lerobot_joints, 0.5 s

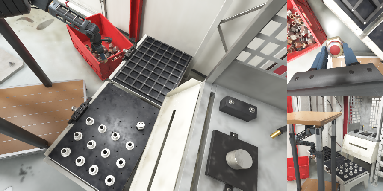R joints -106 68 131 118 138 62 -42, 568 233 467, 16 3 -99, 18 -98 0, 43. Torso joints 139. Camera 600 -592 1342, 20 45 -87, 97 -21 11
{"j1.pos": -106.0, "j2.pos": 67.6, "j3.pos": 131.2, "j4.pos": 118.1, "j5.pos": 138.3, "j6.pos": 61.9, "j7.pos": -42.0, "grip.pos": 46, "t1.pos": 138.6}

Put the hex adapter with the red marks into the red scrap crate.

{"j1.pos": -109.5, "j2.pos": 69.6, "j3.pos": 128.3, "j4.pos": 104.4, "j5.pos": 129.6, "j6.pos": 54.4, "j7.pos": -37.3, "grip.pos": 36, "t1.pos": 138.8}
